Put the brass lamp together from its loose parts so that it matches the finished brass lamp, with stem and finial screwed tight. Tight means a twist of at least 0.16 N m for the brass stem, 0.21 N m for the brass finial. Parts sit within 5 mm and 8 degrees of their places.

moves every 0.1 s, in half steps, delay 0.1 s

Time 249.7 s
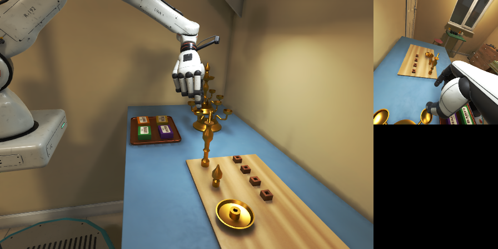C523 R517556444524597496483500401036t521527677i521606678m509562605r486557594l470555585e421460422

R511456403498496513500
R515456402497496511500
R513456404497498511500
R511462405498498513500
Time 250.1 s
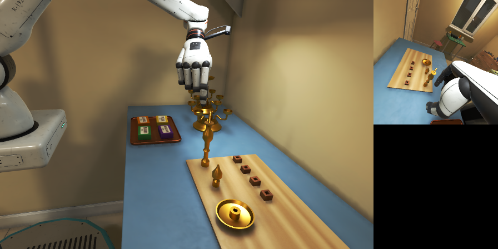C523 R519546421513599496487498401036t521527677i521606678m509562605r486557594l470555585e420454410

R512470398498496513500
R511482405498496513500
R510498422499496511500
R507514448498496509500
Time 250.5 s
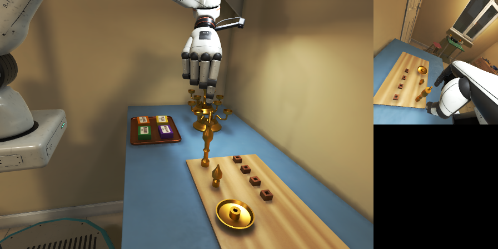C523 R520540402504600497490497401036t521527677i521606678m509562605r486557594l470555585e420453404

R501528475
R498528494
hold
R498500501
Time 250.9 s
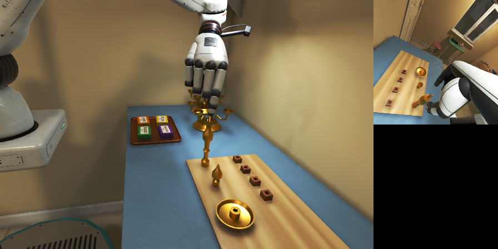C523 R521546395500600496492496400036t521527677i521606678m509562605r486557594l470555585e423454402

hold
R498498499
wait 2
R498498501
hold
